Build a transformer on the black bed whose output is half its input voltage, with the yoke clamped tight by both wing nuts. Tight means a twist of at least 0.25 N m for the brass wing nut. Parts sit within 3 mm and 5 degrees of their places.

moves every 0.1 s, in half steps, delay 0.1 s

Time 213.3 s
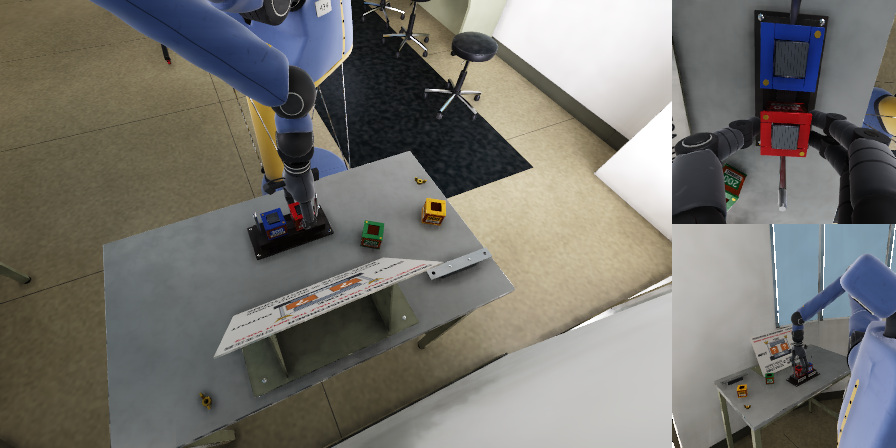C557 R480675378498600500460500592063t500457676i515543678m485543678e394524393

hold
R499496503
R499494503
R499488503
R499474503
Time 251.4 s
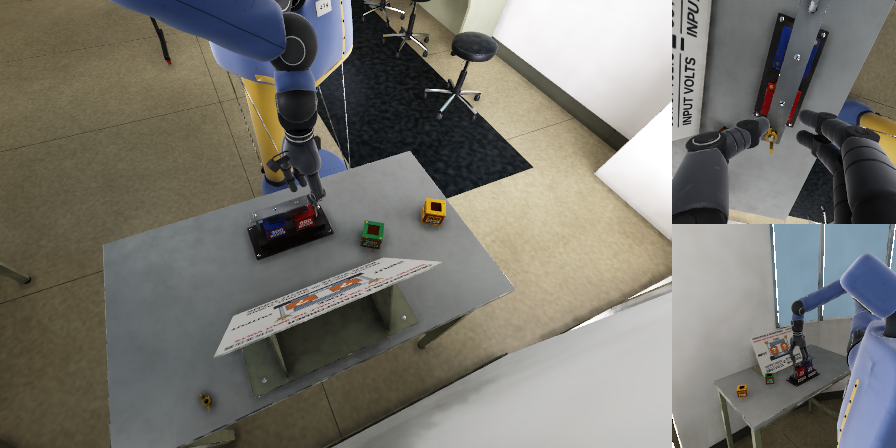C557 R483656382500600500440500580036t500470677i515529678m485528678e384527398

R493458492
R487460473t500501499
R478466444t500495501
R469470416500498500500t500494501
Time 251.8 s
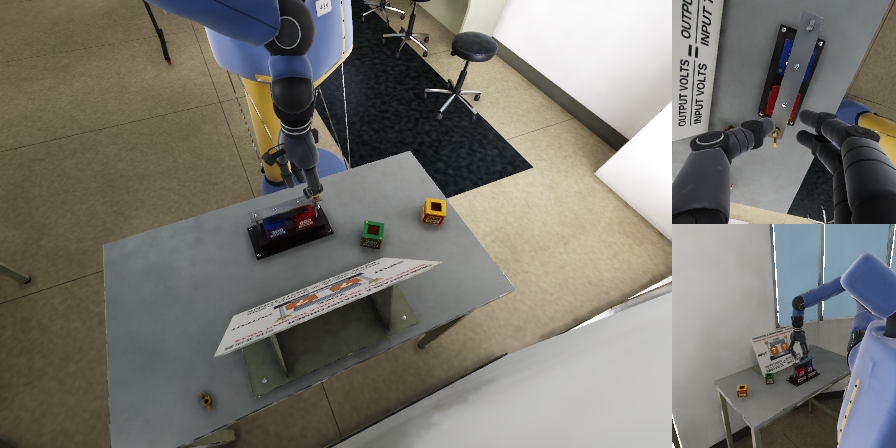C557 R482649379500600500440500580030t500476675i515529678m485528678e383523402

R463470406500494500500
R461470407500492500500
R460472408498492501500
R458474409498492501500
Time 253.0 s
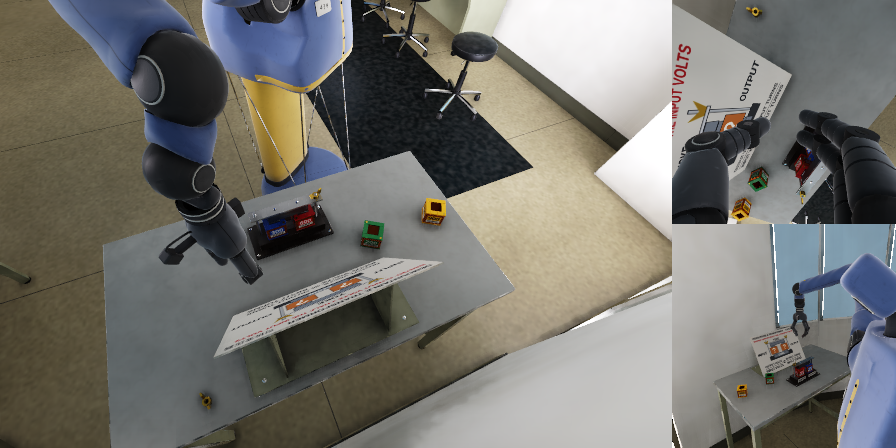C557 R455632317500600501427500569035t500471676i515529678m485528678e390515402

R461474407497492502500
R459472406498492501500
R461474407497492499500
R464476408496492500500
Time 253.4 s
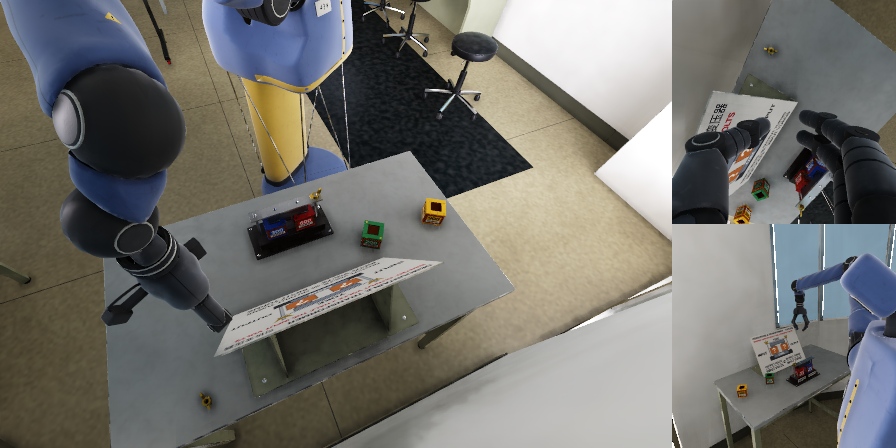C557 R445627293500600502423499563035t500471676i515529678m485528678e406514394

R465484414497494502500e572534453
R468494424498494501500
R475518439498494501500
R485550460497494499500
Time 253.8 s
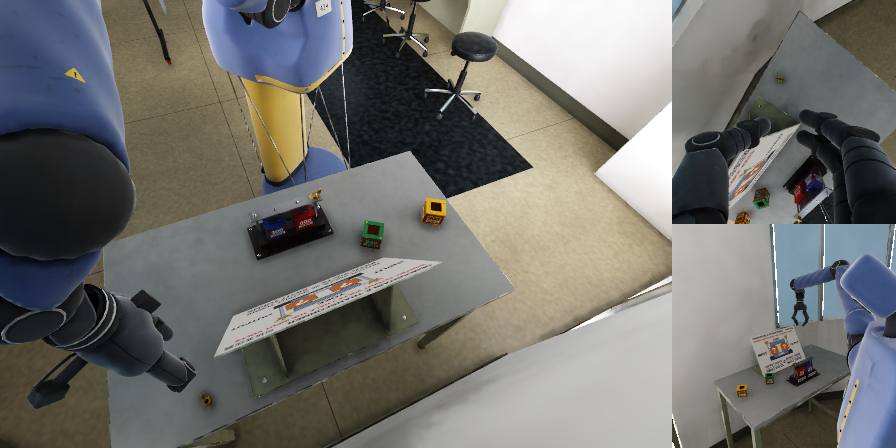C557 R438624276500600501420499560035t500471676i515529678m485528678e417518387

R493580483497494499500
R496596497498492501500
R497602504498492501500
R500604504497492499500
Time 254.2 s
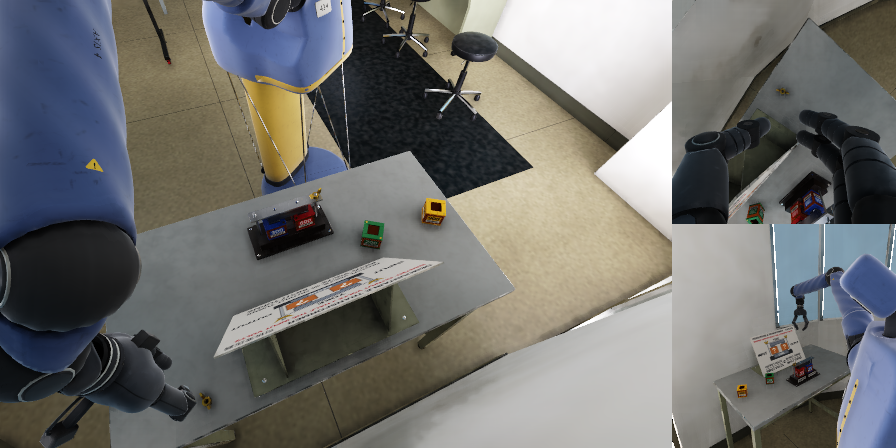C557 R436640270500600501417499555035t500471676i515529678m485528678e420528381

R501602502497492499500e483570473
R503602501497494499500e492574470
R503598501497496499500e498570471
R500586504e500564475
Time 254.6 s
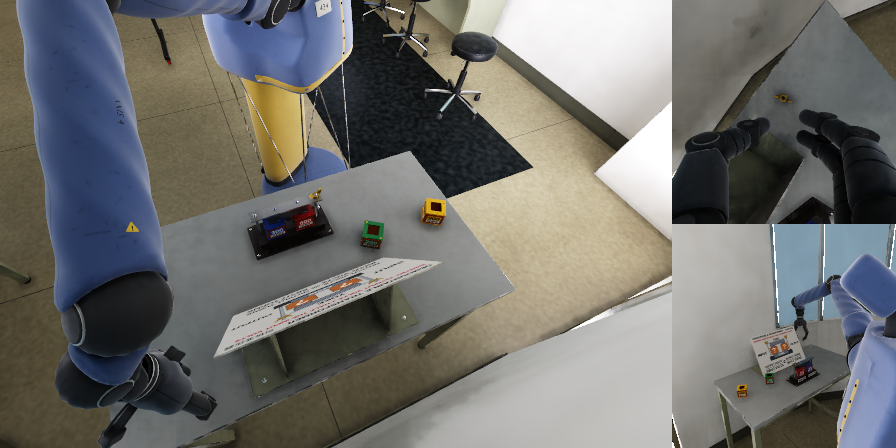C557 R436663269499600501414499550035t500471676i515529678m485528678e416540377

R499564507
R498540508
R499516507
R499504507
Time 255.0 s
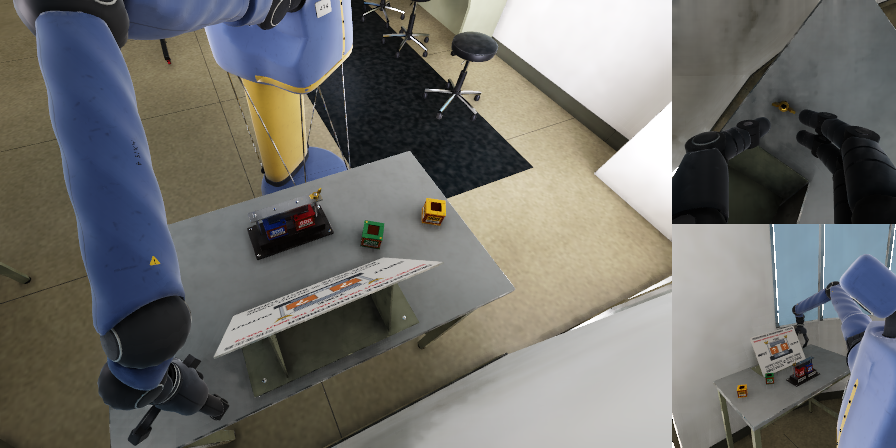C557 R436679269499600500413499550035t500471676i515529678m485528678e414548374

hold
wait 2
R499496503
hold
hold
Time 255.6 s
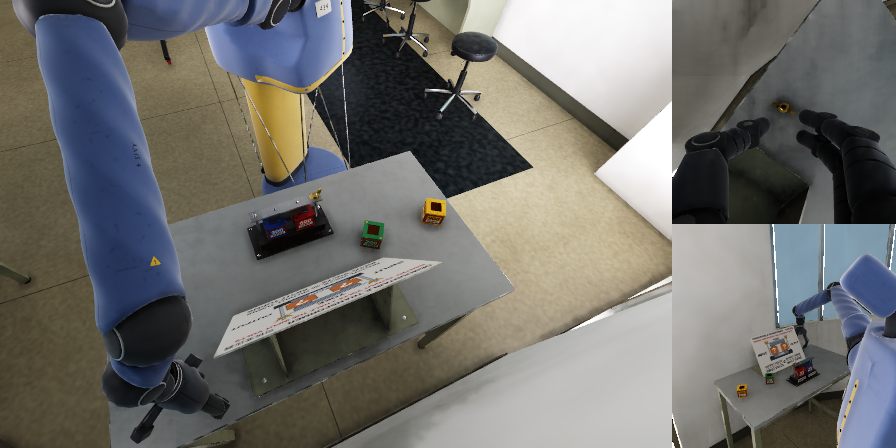C557 R436680269500600500413500550035t500471676i515529678m485528678e414549374

R494496506500486500500t500502500i500497500m500497500
R488496507500472500500i500498500m500498500
R487496505500466500500t500509498i500493498m500493498
R489498504500466500500t500502500i500498500m500498500
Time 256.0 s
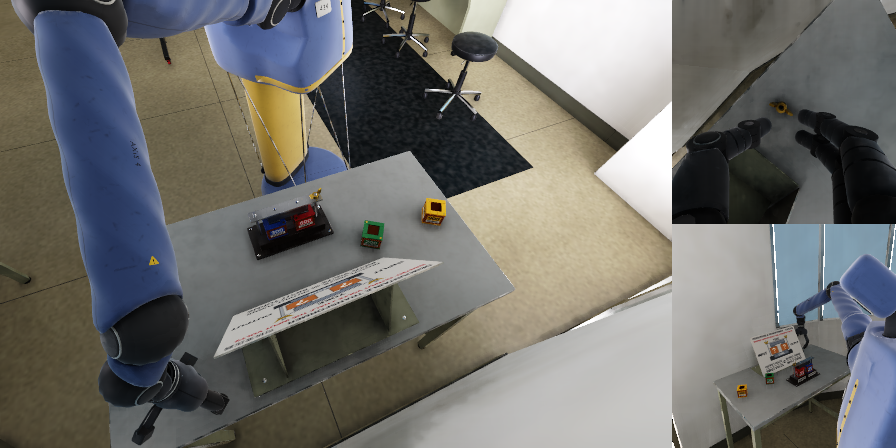C557 R435680270500600500407500538032t500472676i515527678m485526678e414548374

R491500505500466500500t500507498i500494498m500494498
R491504505500466500500t500497501i500502501m500502501
R494506506500466500500
R496510505500468500500
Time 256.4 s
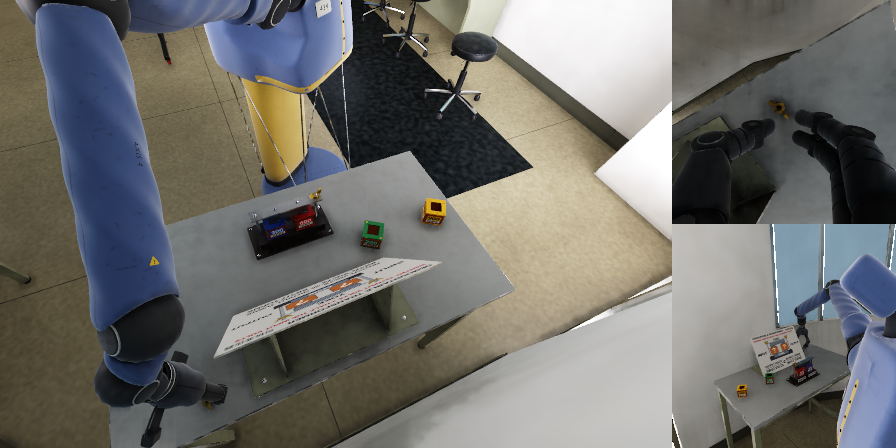C557 R433681270499600500401499512024t500476675i515523677m485523677e416545374

R498518505499480498500t500498501
R498526505
R498524505
R499516503
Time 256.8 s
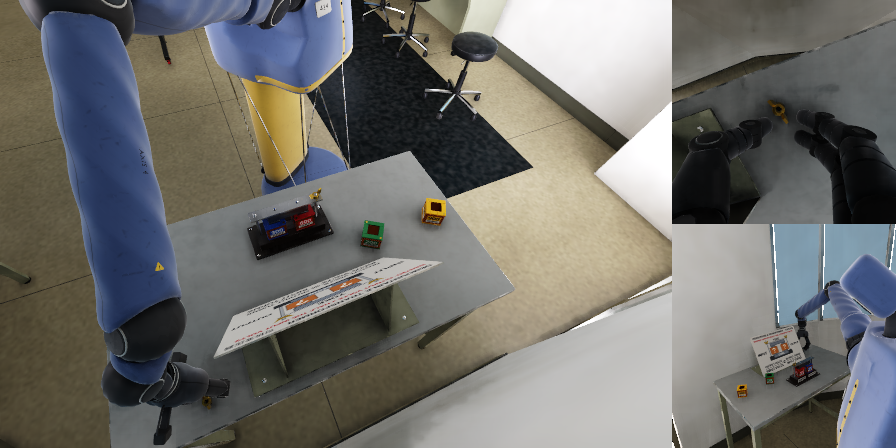C557 R432687270500600500400500500030t500473676i515525678m485525678e417547373

hold
R500498504
hold
hold
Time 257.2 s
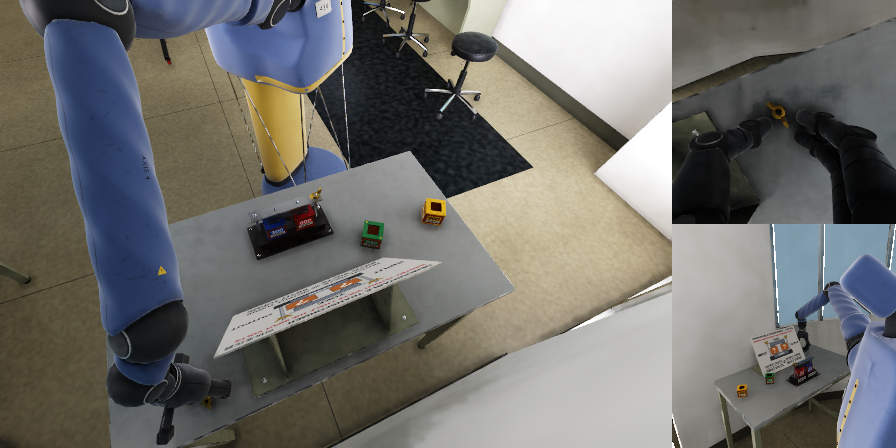C557 R432688270500600500400500500030t500473677i515525678m485525678e417548373

hold
Rt500505500i500496500m500496500
hold
Rt500505500i500496500m500495500
Rt500505500i500496500m500495500
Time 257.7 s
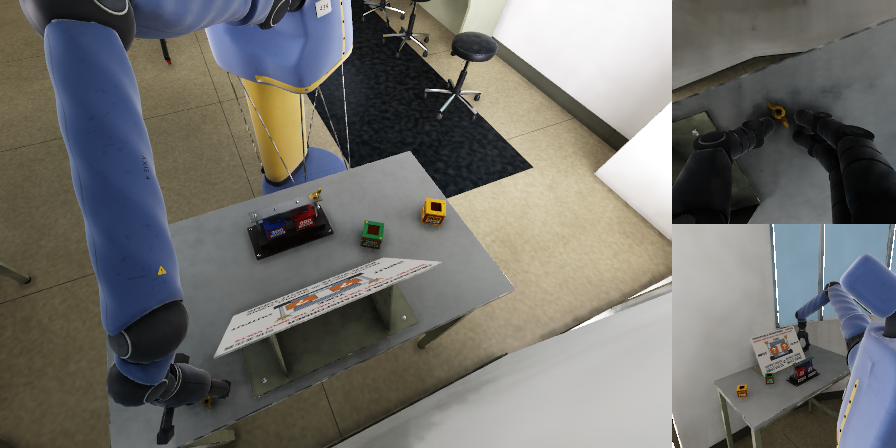C557 R432689270500600500400500500023t500477677i515522678m485522678e417548373

Rt500505500i500496500m500496500
Rt500505500i500496500m500495500
Rt500505500i500496500m500495500
Rt500505500i500496500m500495500
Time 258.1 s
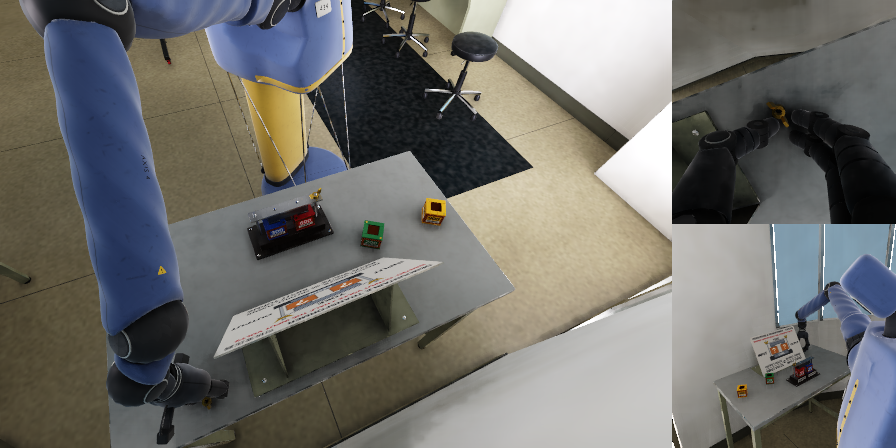C557 R432688270500600500400500500012t500483676i515518678m485517678e417548373

Rt500505500i500496500m500495500
Rt500505500i500496500m500495500
Rt500505500i500496500m500495500
Ri500495500m500495500
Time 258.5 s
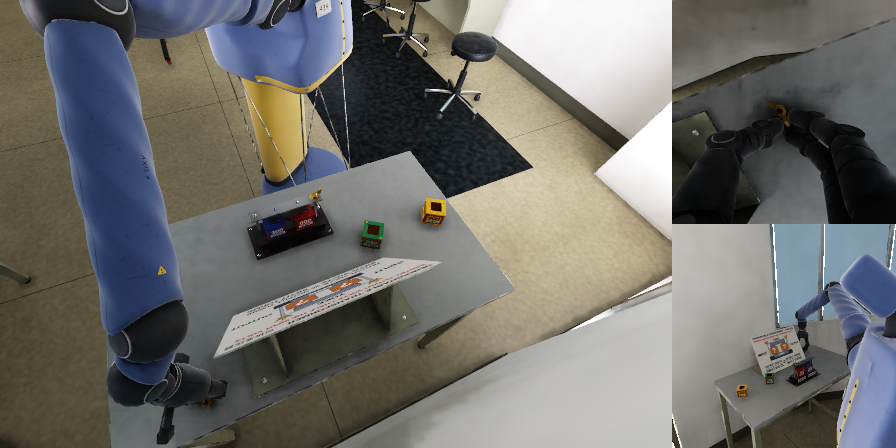C557 R432688270500600500400500500001t500489677i515514678m485511678e417548373

Ri500495500
Ri500495500
Rt500502499i500499499m500499499
Rt500507497i500496498m500496498
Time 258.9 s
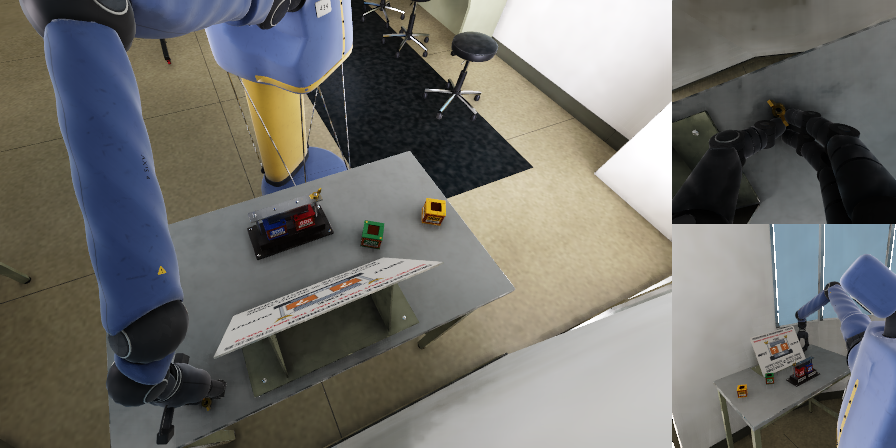C557 R432688270500600500400500500000t500491677i515510679m485507678e417548373

Rt500511495i500494497m500493497
R499486503t500511495i500492497m500493497
R501472502i500491496m500493497e507506496
R504450503e507492501
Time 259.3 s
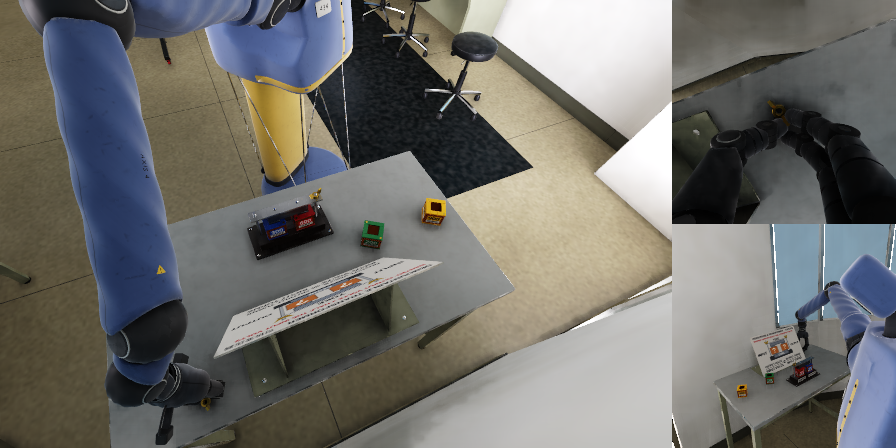C557 R432687270500600500400500500000t500494676i515510678m485505677e417548373

R502428503500502500500e509480504
R500406504501508502500
R496394505501514502500
R498388505500520500500
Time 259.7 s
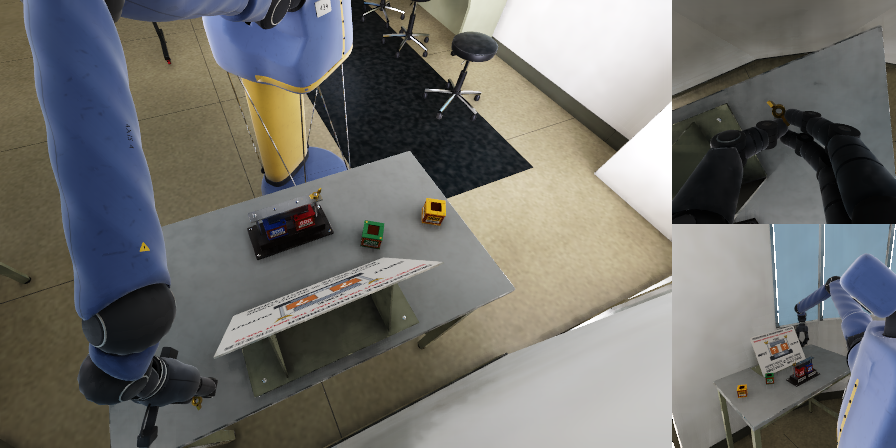C557 R432668270500600500400500506000t500494676i515510678m485505677e417537378

R504388507500526500500
R508390507501528502500
R506392506501526502500
R506410522503524501500e509476511
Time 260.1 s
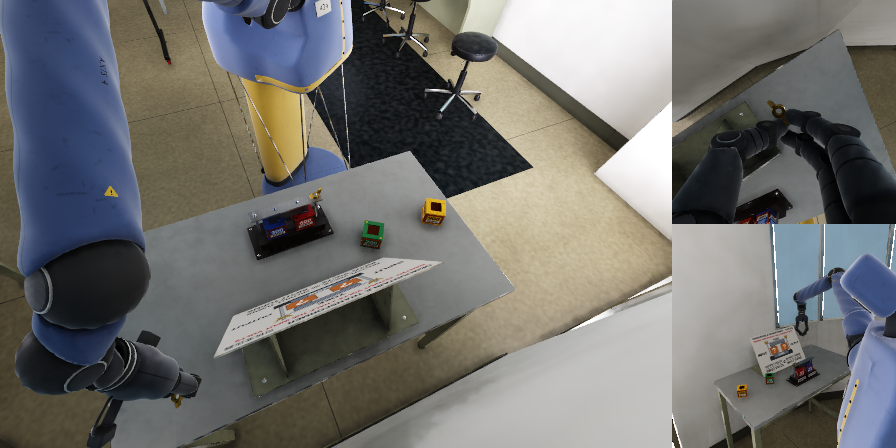C557 R433647271499600499403500523000t500494676i515510678m485505677e417528382

R509438548503524501500
R512468571501524502500e468470529
R517490591501524502500e467458539
R520502601500526500500e458466540
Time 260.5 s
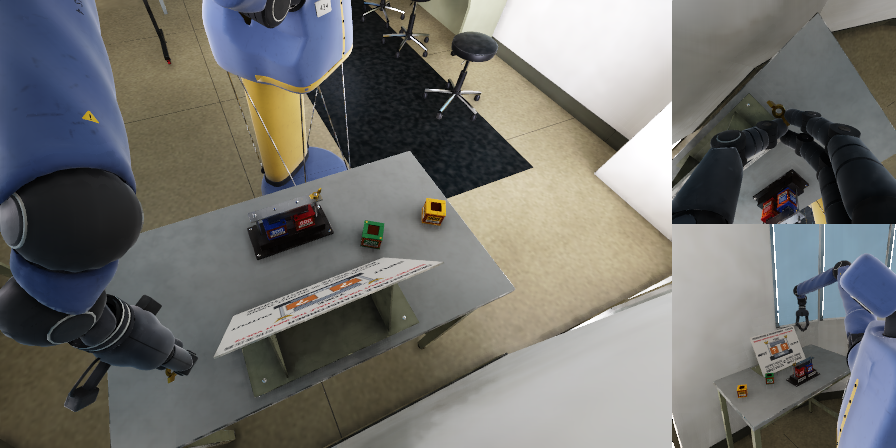C557 R436637282499600499409499540000t500494676i515510678m485505677e412518389

R521506603502526499500e446484535
R520508606503526501500e441498529
R522506605503528501500e442500528
R520506606503528501500
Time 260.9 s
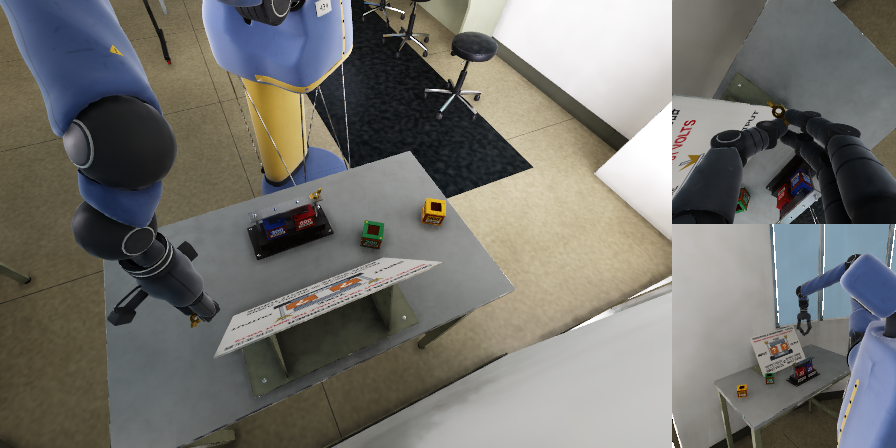C557 R441638304498600499418499558000t500494676i515510678m485505677e398511400

R520510606502526499500
R522514605500526500500
R526516600503528501500
R527514597503528501500
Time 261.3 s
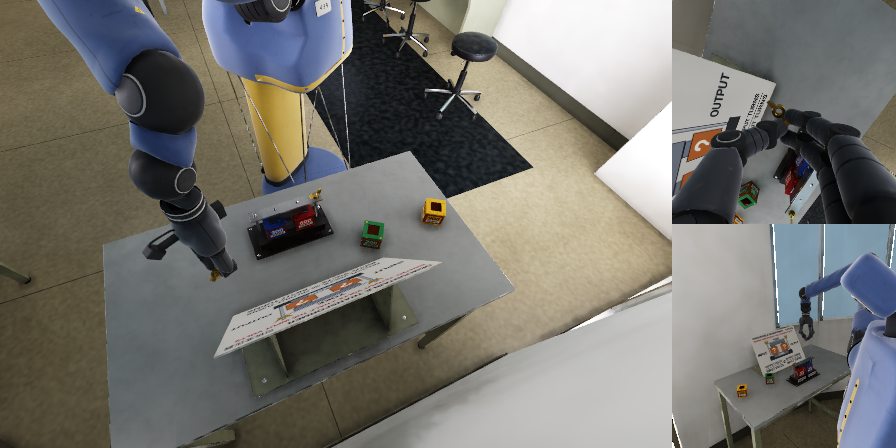C557 R445641326498600499432500574000t500494676i515510678m485505677e386511409

R523512597502528499500
R520510601502526499500
R521506603501526502500
R522504605501524502500
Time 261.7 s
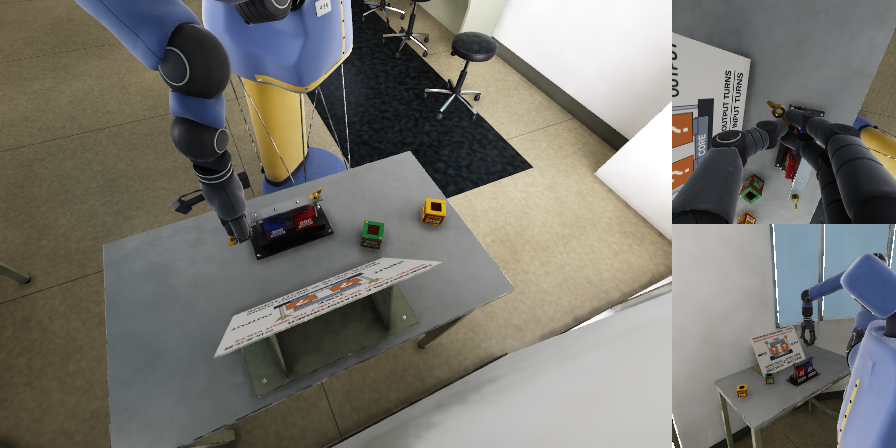C557 R451645348498600499449499586000t500494676i515510678m485505677e377512414

R522506605502520499500
R515514592502514499500
R509524564
R506526536
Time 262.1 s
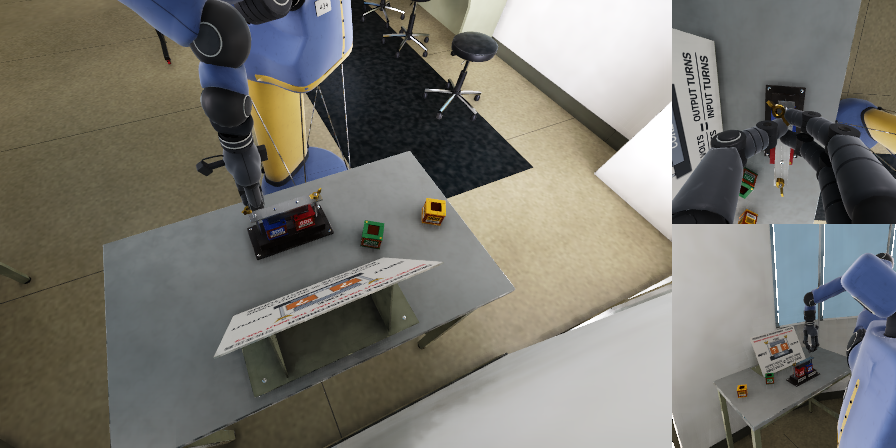C557 R455647368497600499461500592000t500494676i515510678m485505677e372512418

R505520513
R503510505
hold
hold
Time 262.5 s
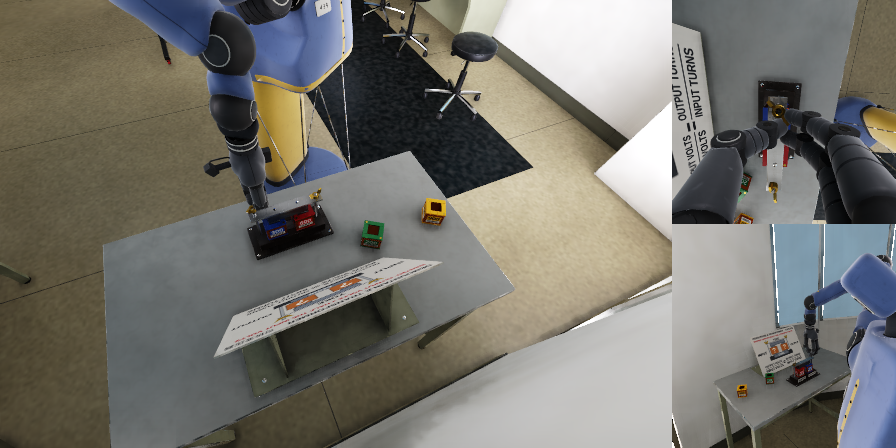C557 R456652371497600500461499592000t500494676i515510678m485505677e372515417

R499496503
hold
hold
R501498502
R503498501502502499500
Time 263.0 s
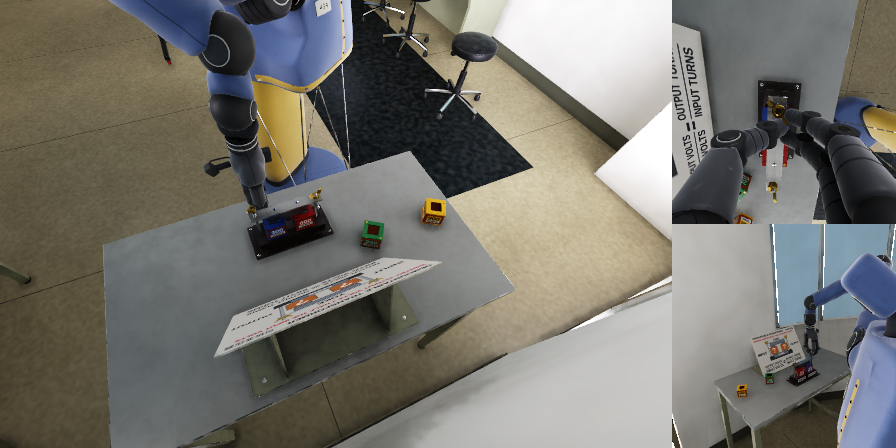C557 R456652371498600500461499592000t500494676i515510678m485505677e372515417

R503500498
R503504498
R503506501
R501506502
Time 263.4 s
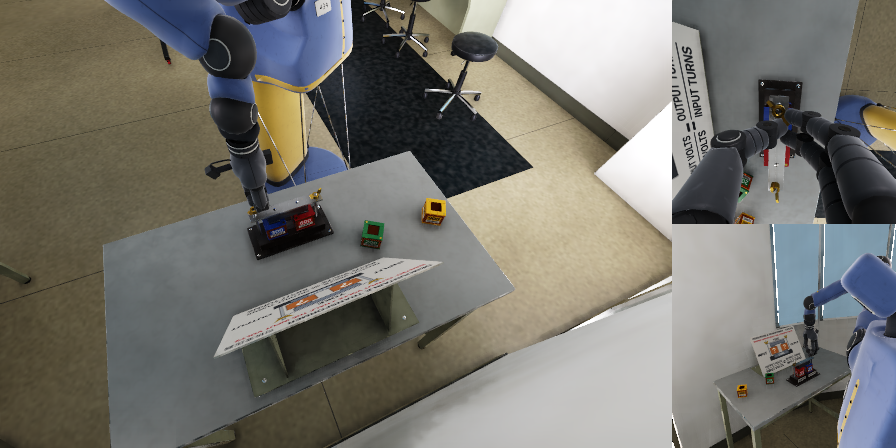C557 R456653370498600501462498592000t500494676i515510678m485505677e372516415

R499504503
R499506503
R499508503
R499508503
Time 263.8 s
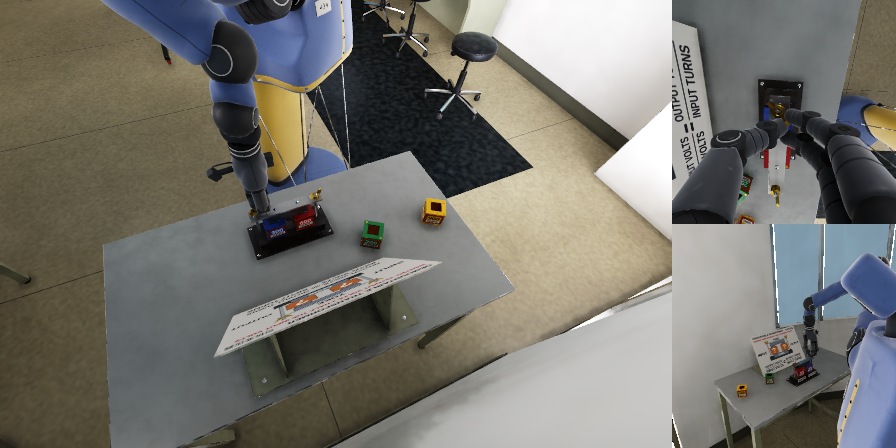C557 R457655370498600501462498592000t500494676i515510677m485505677e372517414

R500506504
R500506504
R502508503
R500496504
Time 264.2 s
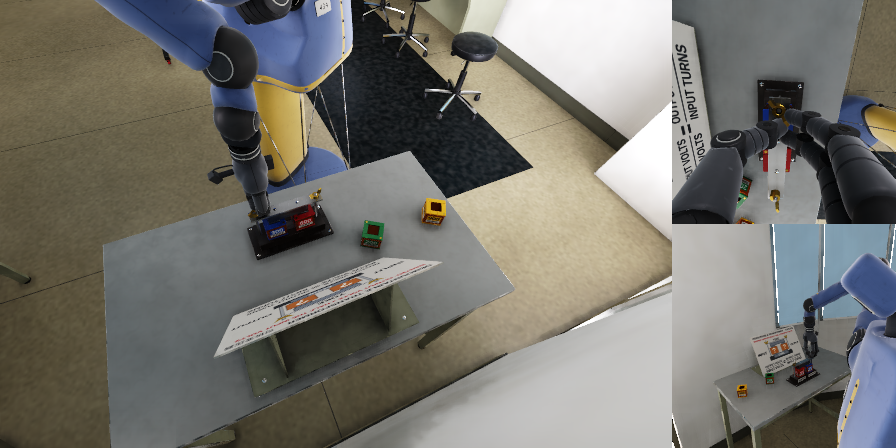C557 R457656370498600501462498592000t500494675i515509677m485505677e372518413

hold
hold
R501496502
hold
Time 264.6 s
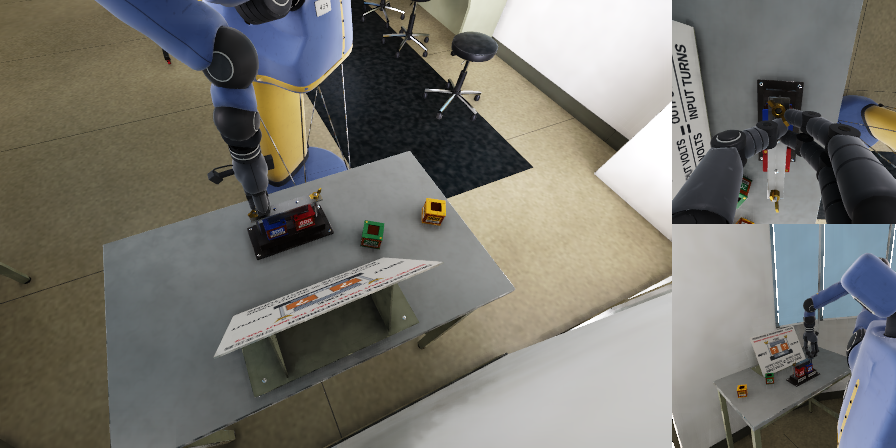C557 R457656370498600501462498592000t500494676i515509677m485505677e372518413

hold
Rt500505498i500495498m500496499
R500496504t500501500i500499500m500499500
Rt500499500i500501500m500501500
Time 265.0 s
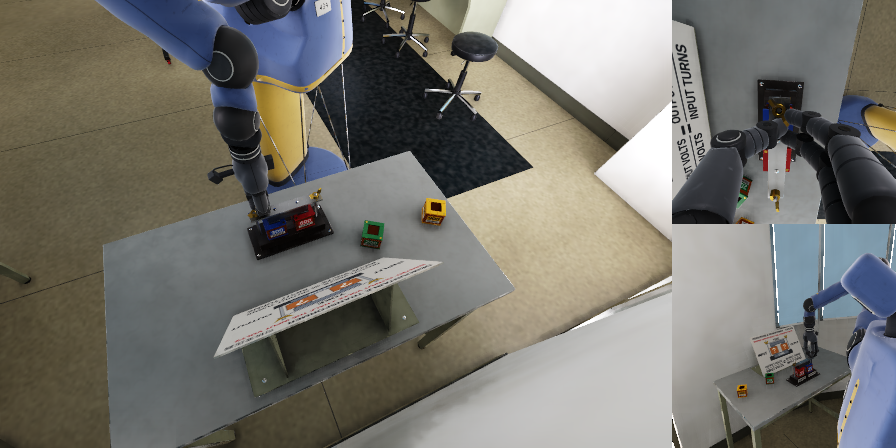C557 R457656370498600501462498592000t500494676i515509677m485505677e372518413

Rt500498500i500503500m500503500
Rt500497499i500504499m500504499
Rt500493500i500507500m500507500
Rt500483500i500515501m500516501
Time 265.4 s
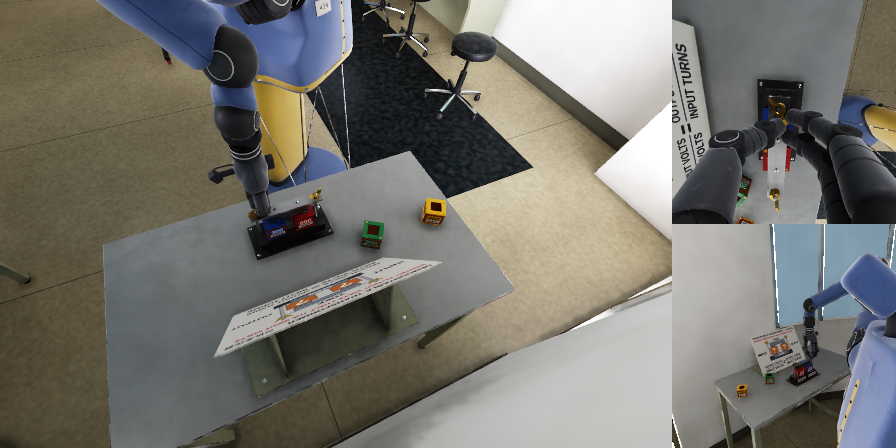C557 R457656370498600501462498592000t500491676i515512677m485508677e372518413

Rt500481501i500516501m500519501
Ri500511501m500515501
Ri500505500
Ri500501500
